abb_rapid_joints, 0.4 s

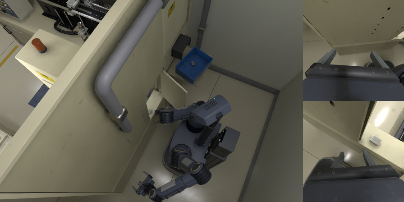R joints -55 74 -48 134 144 48 36, 384 -69 94, 43 28 -86, 58 -81 3, 59. L joints 17 -26 -46 122 20 51 86, 239 454 368, 68 -12 -72, -19 -98 -1, 110. Torso joints 383. Camera 37 432 1919, 24 -32 -92, -88 -46 -7
T_ROB_R: MoveAbsJ [-55.2,74.3,-48.1,134.0,144.0,48.1,36.1], vmax, fine, tool0;
T_ROB_R: g_MoveTo 59.4;
T_ROB_L: MoveAbsJ [17.4,-26.1,-46.4,121.6,20.5,51.2,86.1], vmax, fine, tool0;
T_ROB_L: g_MoveTo 110.0;
Set_torso [382.9];

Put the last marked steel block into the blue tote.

T_ROB_R: MoveAbsJ [-44.7,75.5,-52.1,126.2,126.8,56.4,26.4], vmax, fine, tool0;
T_ROB_L: MoveAbsJ [17.2,-26.0,-46.6,121.6,20.6,51.1,85.9], vmax, fine, tool0;
